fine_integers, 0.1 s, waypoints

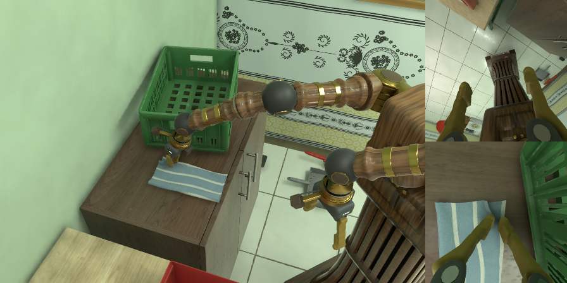R 606 -510 18, 20 -25 -95, -86 -51 -5, 9. L 414 14 232, 0 0 -100, 0 -100 0, 100. Camera 860 368 1048, -29 -63 -72, -90 43 -1
60642,-51049,1832,25936,-14916,4496,920,41358,1399,23191,-31379,4,19,10000

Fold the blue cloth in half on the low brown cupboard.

60735,-50950,2288,25943,-14960,4494,1334,41402,1393,23142,-31382,5,7,10000
